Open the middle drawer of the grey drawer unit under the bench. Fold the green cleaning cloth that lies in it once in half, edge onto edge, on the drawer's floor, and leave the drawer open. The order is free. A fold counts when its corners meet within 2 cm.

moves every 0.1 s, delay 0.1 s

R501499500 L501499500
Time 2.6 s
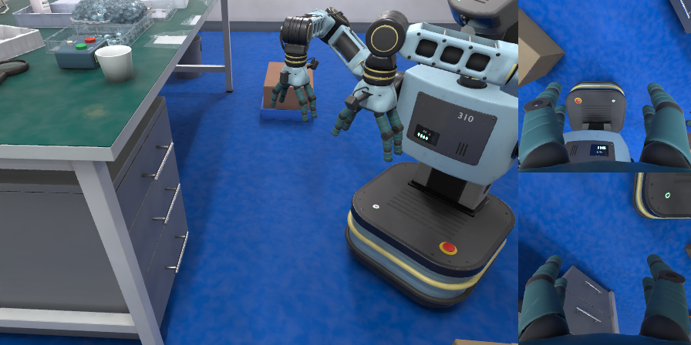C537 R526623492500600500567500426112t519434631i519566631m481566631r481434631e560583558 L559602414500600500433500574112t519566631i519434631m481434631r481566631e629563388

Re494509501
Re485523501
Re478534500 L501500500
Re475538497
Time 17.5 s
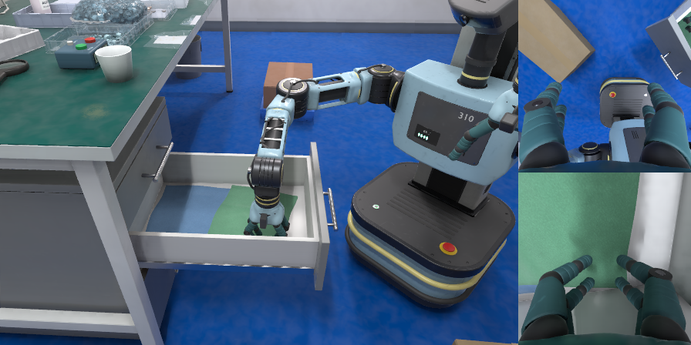C537 R506680412500600500598500479032t518476632i519524631m481523631r481477631e525613485 L603590373500600500433500574112t519566631i519434631m481434631r481566631e672566363

R500510501
hold
hold
Ri500499500
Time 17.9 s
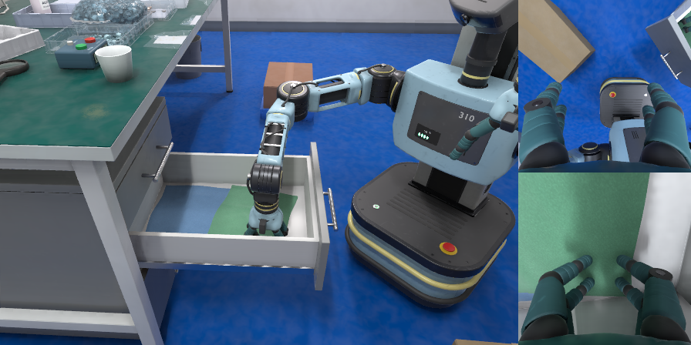C537 R505683412500600500598500479032t519476631i519524631m481523631r481477631e525615485 L603590373500600500433500574112t519566631i519434631m481434631r481566631e672566362

R500504501r500499500
R500503501
R501502501
R501501501t500501499
hold
hold
Rm500501500
Rt500499500
hold
Rt500499501i500500501
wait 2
R502501502500498500500
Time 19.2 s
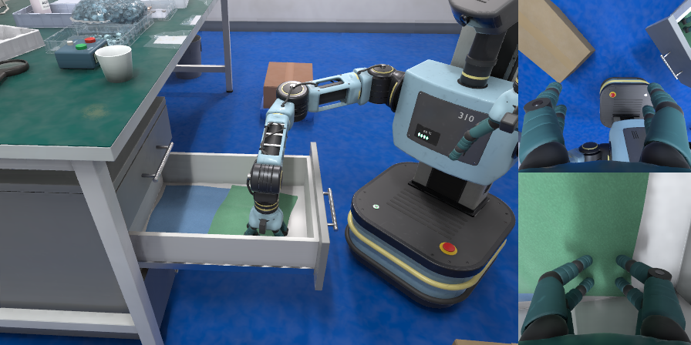C537 R506683413500600500598500479030t519476631i519523631m481523631r481476631e525615485 L603590373500600500433500574112t519566631i519434631m481434631r481566631e672566363

R506501504500496500500
R510501507500493500500
R514501509500490500500
R514500510500489500500i500502500
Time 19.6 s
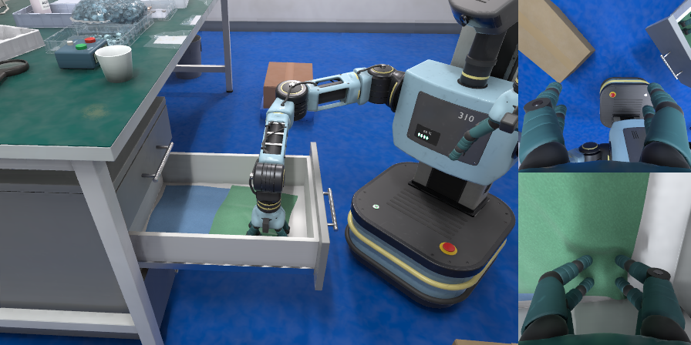C537 R508683414500600500599500484029t519476631i519522631m481523631r481476631e525615487 L603590373500600500433500574112t519566631i519434631m481434631r481566631e672566362

R512500509500491500500i500503500
R509501506500494500500t500501500
hold
hold
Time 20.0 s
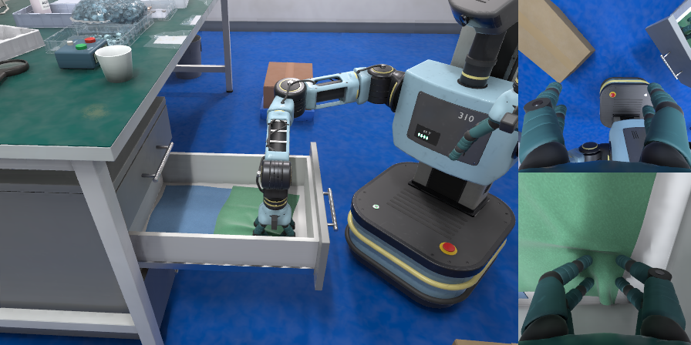C537 R511683416499600500600501494030t519476631i519523631m481523631r481476631e524615490 L603590373500600500433500574112t519566631i519434631m481434631r481566631e672566362

Ri500502501
hold
Ri500503501
hold
R501502501m500500501
R501503501
R501504501
Rt500500499
R502505503m500501500
R502504505t500499500
R502504508i500504501
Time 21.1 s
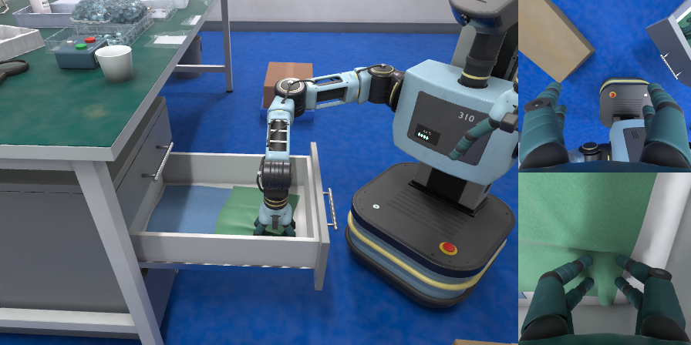C537 R512683416500600499600500495029t519477630i519523631m481523631r481476631e524615491 L603590373500600500433500574112t519566631i519434631m481434631r481566631e672566362

R503504510
R503505512
R503505513i500505501
R503505512501499500500t500500501m500503501
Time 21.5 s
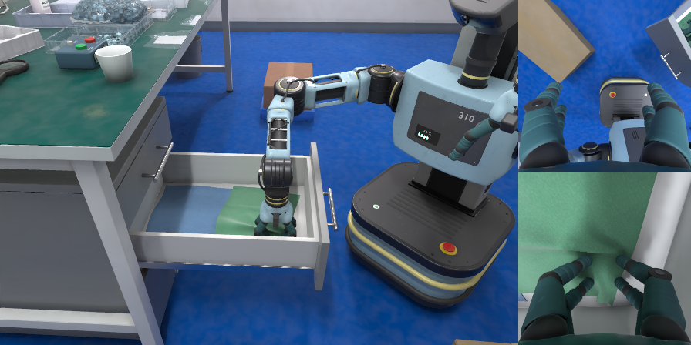C537 R512683418500600499600500494030t518476631i519523631m481522631r481476631e523615493 L603590372500600500433500574112t519566631i519434631m481434631r481566631e672566362

R503505512m500503501
R502505510r500500501
R502505508m500504501
hold
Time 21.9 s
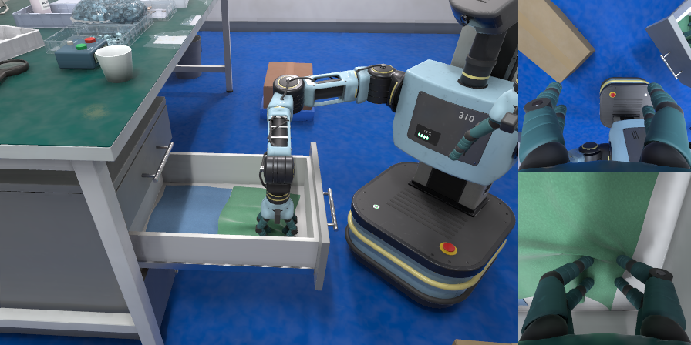C537 R513683421500600499600500495030t518478631i519524631m481522631r481476631e523614496 L603590373500600500433500574112t519566631i519434631m481434631r481566631e672566362

Ri500504502
Rt501498501
Rr500500499
Rt501497500i500503501
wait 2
Rt500504500i500496500m500496500r500504500
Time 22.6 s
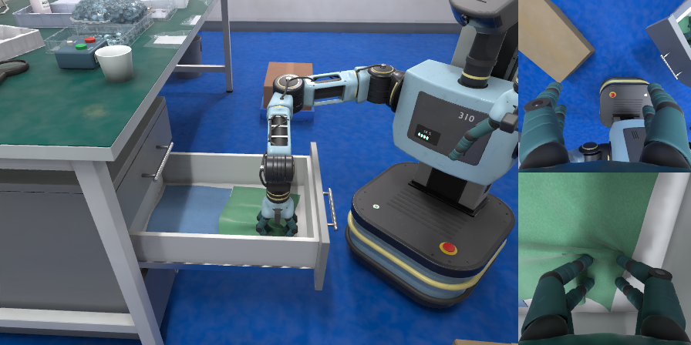C537 R513683422500600500600500495031t519476631i519524631m481523631r481477630e523614497 L603590373500600500433500574112t519566631i519434631m481434631r481566631e672566362

R500504503i500495500m500495500
R500503503t500504500
R500503503t500504500i500496500m500496500r500504500
Rt500504500i500496500m500496500
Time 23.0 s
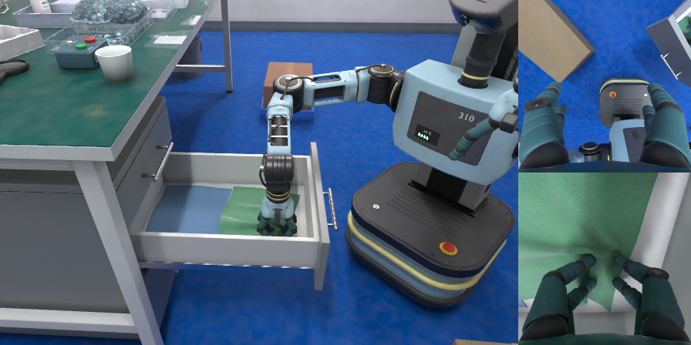C537 R513683422500600500600500495021t519481631i519519631m481519631r481480631e523615497 L603590373500600500433500574112t519566631i519434631m481434631r481566631e672566362

Rt500504500i500496500m500496500r500504500
Rt500504501i500496501m500496501r500504501
Rt500504501i500497501m500496501
Rt500504500i500496500m500496500r500504500
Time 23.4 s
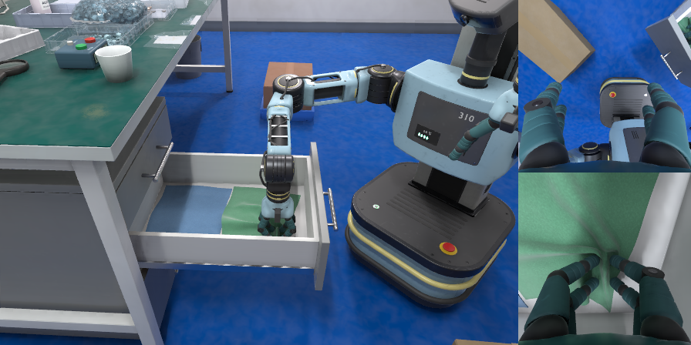C537 R513683422500600500600500495011t518487631i519514631m481515631r481484631e523614497 L603590373500600500433500574112t519566631i519434631m481434631r481566631e672566363

Rt500505500i500495500m500495500r500505500
R500502502t500505500i500495500m500495500r500505500
Rt500504500i500496500r500505500
R501503502t500504500i500496500m500496500r500505500
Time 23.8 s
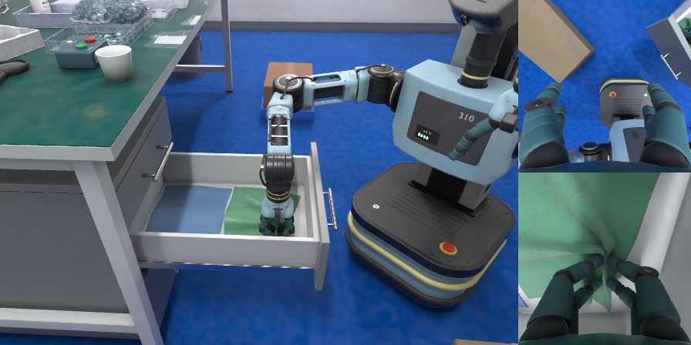C537 R513683422500600500600500495000t518492631i519509631m481510631r481489631e523614497 L603590373500600500433500574112t519566631i519434631m481434631r481566631e672566362

R501503502t500505500i500495500m500495500r500505500
Rt500501500m500495500r500505500
Ri500499500m500494500r500506500
R500503502i500499499m500498499r500507499
Rt500504499i500495498m500495498r500505498
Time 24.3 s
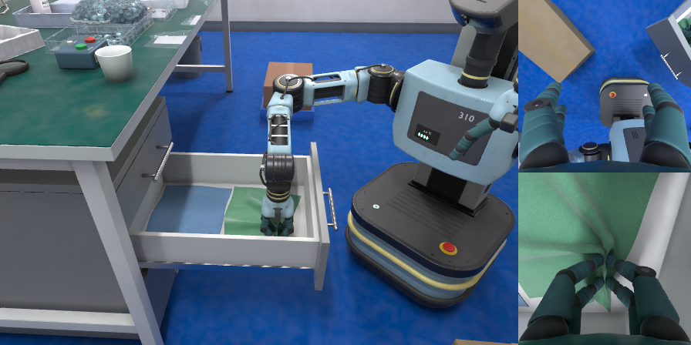C537 R513683422500600500600500495000t518492632i519508632m481508632r481492632e523614497 L603590373500600500433500574112t519566631i519434631m481434631r481566631e672566362

Rt500507497i500489496m500490495r500510495
Rt500510495i500485493m500484492r500514492
Rt500511495i500484492m500483492r500515492
R501502501
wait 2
R500499501500500500500t500517491i500475486m500475486r500524486
R500497502t500525485i500465475m500464475r500535475
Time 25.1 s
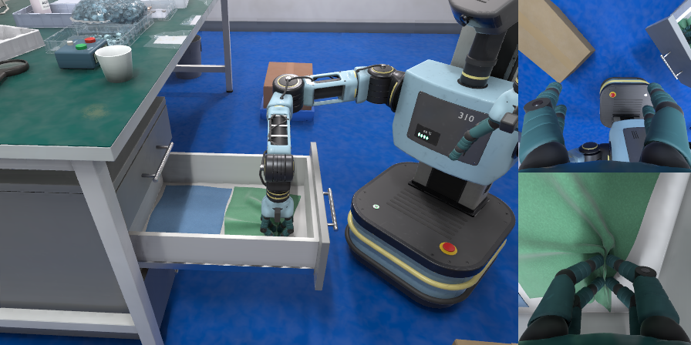C537 R513683422500600500600500495000t518493632i519508632m481508632r481493632e523614497 L603590373500600500433500574112t519566631i519434631m481434631r481566631e672566362

R501496504t500527483i500462472m500462472r500537472
R501495505501500500500r500538471
R501494505m500462471
R500493504
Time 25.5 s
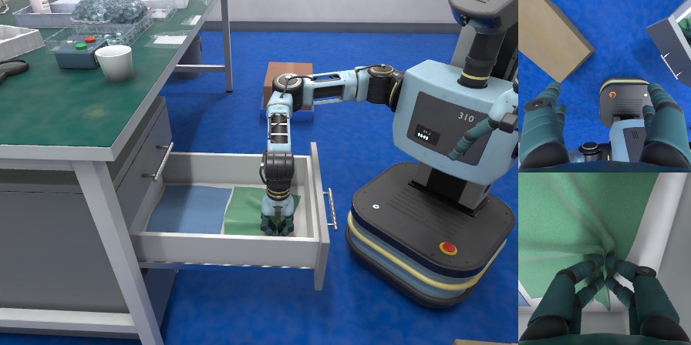C537 R513682423500600500600500495000t518493632i519508631m481508632r481493632e523614498 L603590373500600500433500574112t519566631i519434631m481434631r481566631e672566363

R500492504
R500492505
R500492505
R501492504
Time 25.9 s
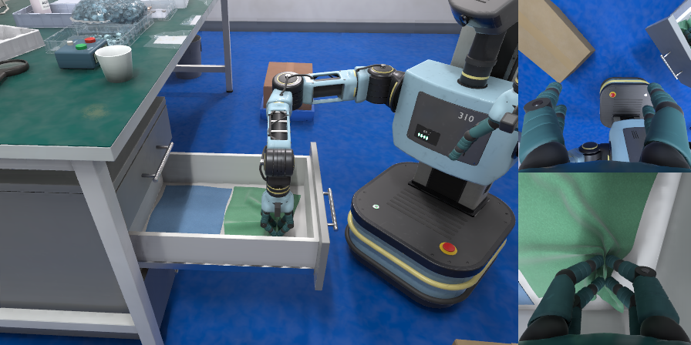C537 R513680425500600500600500495000t518493632i519508631m481508632r481493632e523613499 L603590373500600500433500574112t519566631i519434631m481434631r481566631e672566363

R501493503
R501493503
R500493503
R500493503
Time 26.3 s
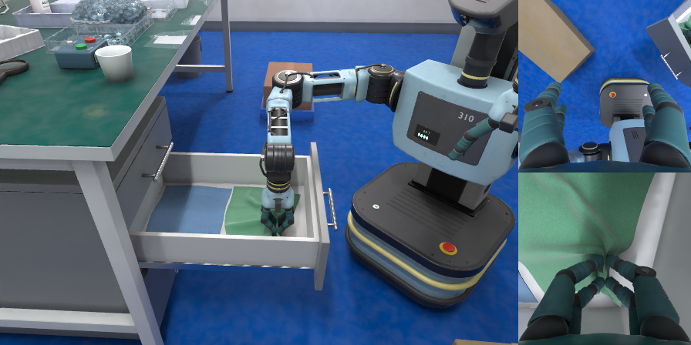C537 R513677426500600500600500495000t518493632i519508631m481508632r481493632e523612501 L603590373500600500433500574112t519566631i519434631m481434631r481566631e672566363

R500493503
R501493503
R501493503
R501493503
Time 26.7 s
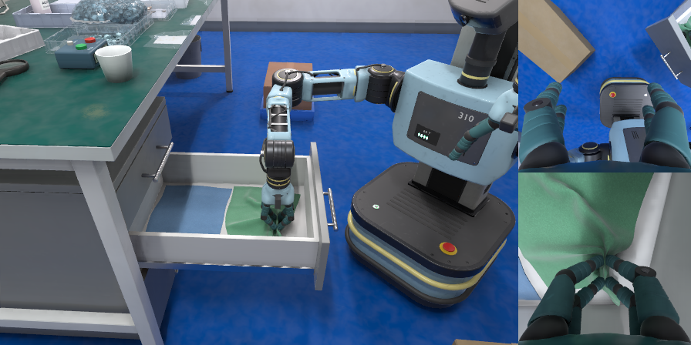C537 R513675426500600500600500495000t518493632i519508631m481508632r481493632e522612502 L603590373500600500433500574112t519566631i519434631m481434631r481566631e672566362

hold
hold
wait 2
R501501498
R503504495
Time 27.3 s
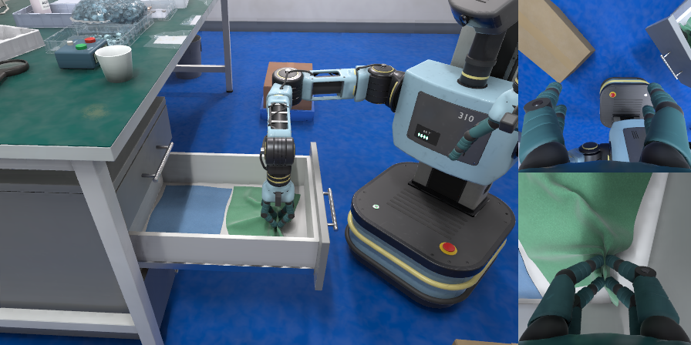C537 R513674427500600500600500495000t518493632i519508631m481508632r481493632e522611502 L603590373500600500433500574112t519566631i519434631m481434631r481566631e672566362

R506508492
R507511490
R507513490
R506515492
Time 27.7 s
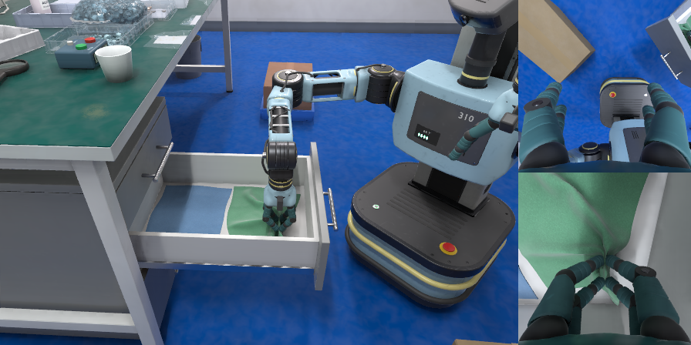C537 R515676425500600500600500495000t518493632i519508631m481508632r481493632e523612500 L603590373500600500433500574112t519566631i519434631m481434631r481566631e672566362

R503514497
R499512503
R497509506
R497506506
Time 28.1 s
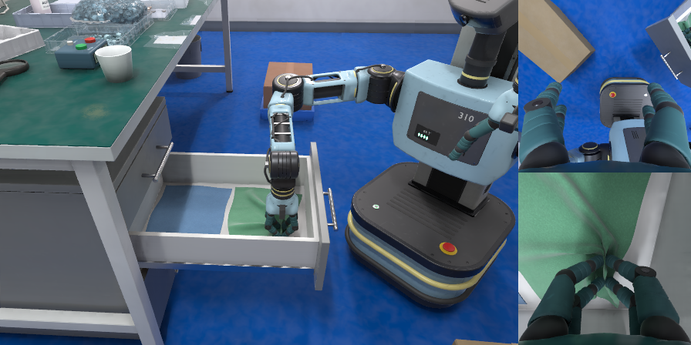C537 R516681423500600500600500495000t518493632i519508631m481508632r481493632e523614499 L603590373500600500433500574112t519566631i519434631m481434631r481566631e672566362

hold
R500501502
hold
hold
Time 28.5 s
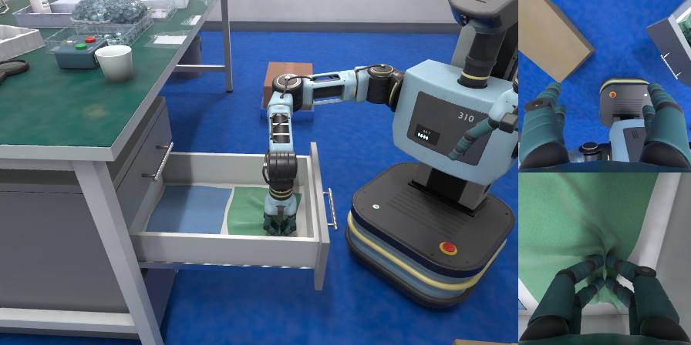C537 R515683425500600500600500495000t518493632i519508631m481508632r481493632e523615499 L603590373500600500433500574112t519566631i519434631m481434631r481566631e672566362

Rt501526483m500462472r500537472
Rt501517489i500473482m500473482r500527482
Rt500499497i500496495m500496495r500503495
Rt500485500i500514500m500513499r500486499
Rt500483501i500518501m500516500r500482500
Rt500485501i500517501m500517501r500482501
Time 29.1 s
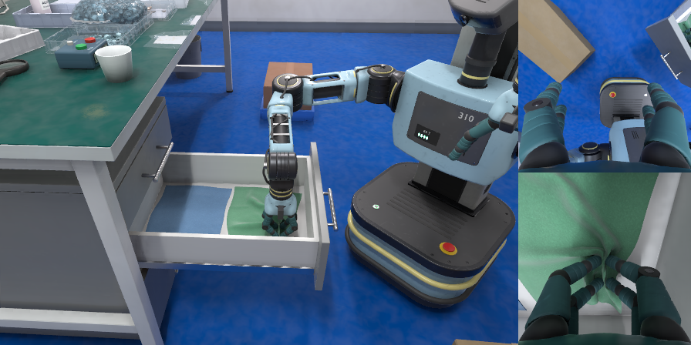C537 R515683425500600500600500495011t518485631i519512630m481513630r481488630e523615499 L603590373500600500433500574112t519566631i519434631m481434631r481566631e672566362

Rt500495500i500508500m500508500r500492500
Rm500502500r500498500
hold
R500500500t500503499i500495499m500495499r500505499
R500501500t500507498i500489497m500489497r500511497
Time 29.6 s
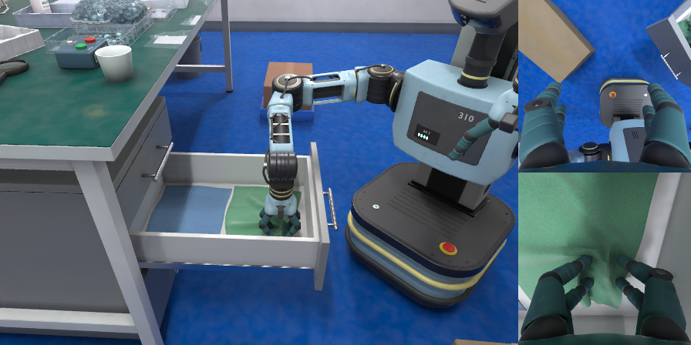C537 R515683425500600500600500495031t518476631i519524631m481524631r481476631e523615499 L603590373500600500433500574112t519566631i519434631m481434631r481566631e672566362

Rt500510498i500485496m500485496r500515496
Rt500506499i500491498m500491498r500509498
Ri500497500m500497500r500503500
Rm500501501r500499501
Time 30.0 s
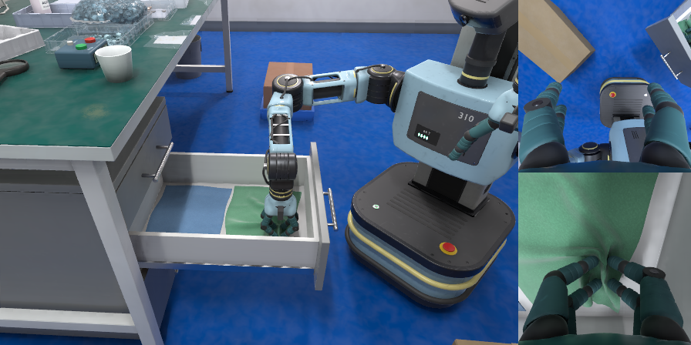C537 R515683424500600500600500495011t518485629i519512628m481512629r481488629e523615499 L603590373500600500433500574112t519566631i519434631m481434631r481566631e672566362

Rt500500501i500502502m500503502r500497502
Rt500499502i500503502m500503502r500497502
Rt500499501
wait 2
R500496500
R500490501r500499500
R500481500m500501500
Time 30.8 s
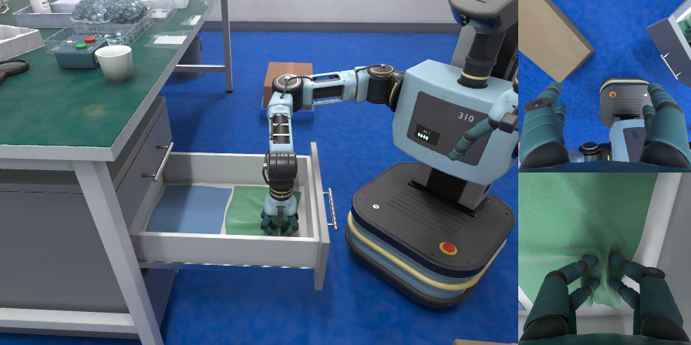C537 R515683424500600500600500495014t518484630i519514630m481514630r481486630e523615499 L603590373500600500433500574112t519566631i519434631m481434631r481566631e672566362

R500471498i500501501
R499464491
R498460484499501500500t500493501i500509501m500509501r500492501
R498462480
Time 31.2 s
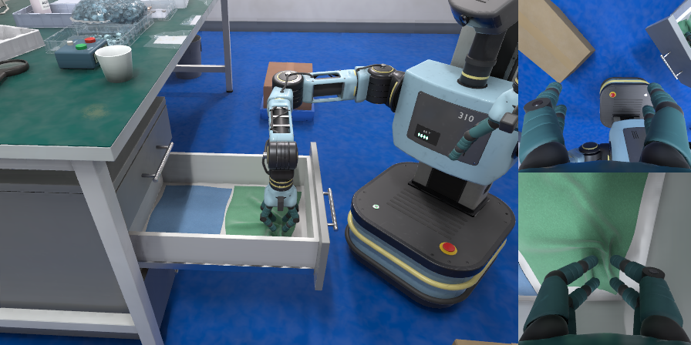C537 R515673423500600500600500495016t518484630i519515631m481515630r481484630e523612499 L603590373500600500433500574112t519566631i519434631m481434631r481566631e672566362

R498468481
R499478485m500503500
R499487490
R499493495r500499500
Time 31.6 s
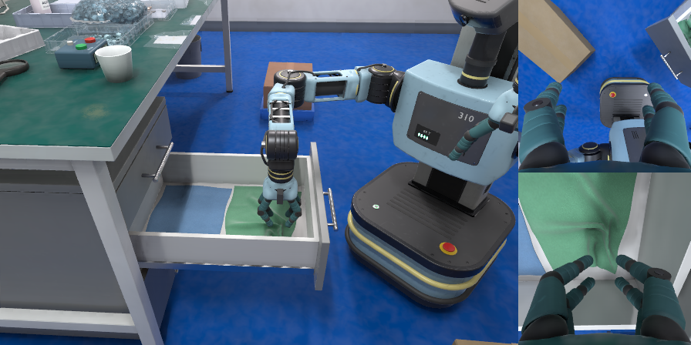C537 R514663417500600500600500494030t518477631i519523631m481523631r481477631e523609493 L603590373500600500433500574112t519566631i519434631m481434631r481566631e672566362

hold
hold
hold
R502509498500501501500
R505519494500502500500e501506493
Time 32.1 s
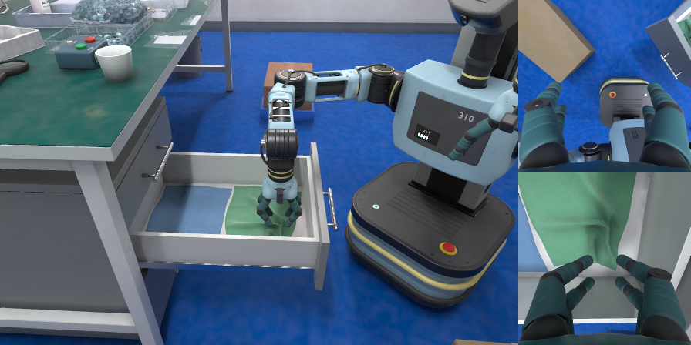C537 R514662416500600499600500494030t518477631i519524631m481523631r481477631e523608492 L603590373500600500433500574112t519566631i519434631m481434631r481566631e672566362

R507532490500503500500e502509488
R509539488500503500500
R507541490500503501500
R505537493
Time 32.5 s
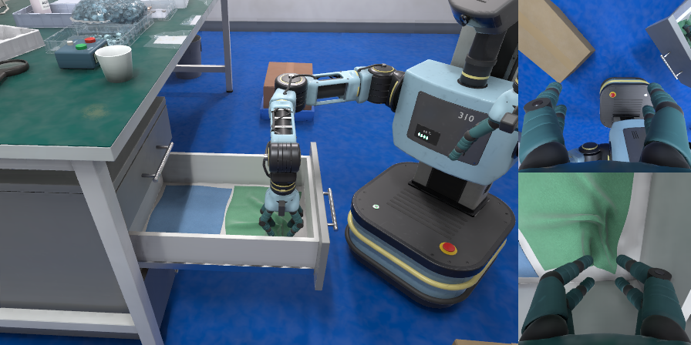C537 R515671413500600500600500491030t518477631i519524631m481523631r481477631e524611489 L603590373500600500433500574112t519566631i519434631m481434631r481566631e672566362

R502528497
R502518499
R501509500
R500504500500500500500
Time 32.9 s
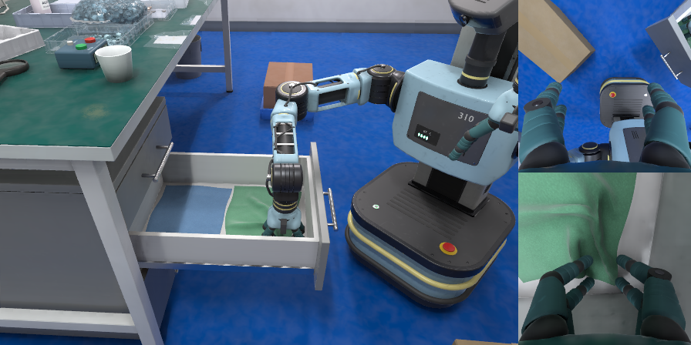C537 R517682411499600500599501490030t518477631i519524631m481523631r481477631e525615486 L603590373500600500433500574112t519566631i519434631m481434631r481566631e672566363

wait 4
R501500501
R501501501
R500502500
R500503500
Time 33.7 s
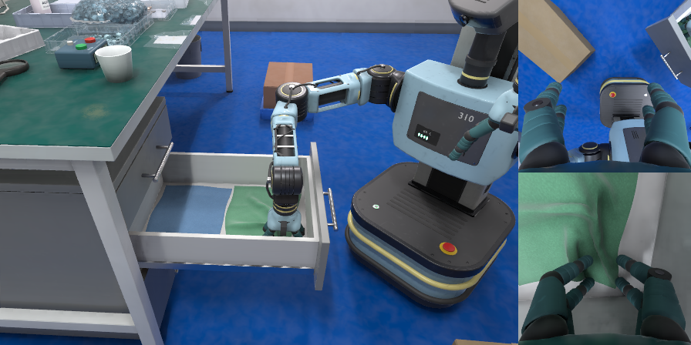C537 R517683411499600500599501490030t518477631i519524631m481523631r481477631e525616486 L603590373500600500433500574112t519566631i519434631m481434631r481566631e672566363

hold
Rt500499500
Rr500499500
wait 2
Rt500505500i500495500m500495500r500504500
hold
Rt500505500i500495500
Rt500505500i500495500m500495500r500504500
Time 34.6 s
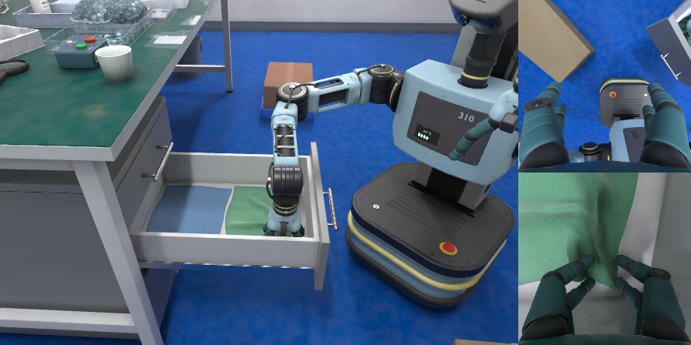C537 R517683411499600500599501490025t518480631i519522631m481520631r481479631e525616486 L603590373500600500433500574112t519566631i519434631m481434631r481566631e672566362

Rt500505500i500495500m500495500r500504500
R500502501t500505500i500494500m500495500r500504500
Rt500504500m500495500r500504500
Rt500504500i500494499m500495500r500504500
